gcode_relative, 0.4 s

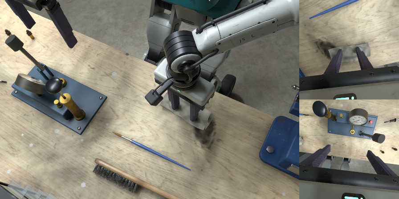R 507 -119 1070, 0 0 -100, 0 -100 0, 128. L 473 228 894, 0 0 -100, -12 -99 0, 47. Camera 741 382 1580, -33 -33 -89, -51 85 -13

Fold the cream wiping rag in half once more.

T2 G91 G1 X0.1 Y-1.4 Z-1.3 A0.0 B-0.1 C-0.1 S37.5
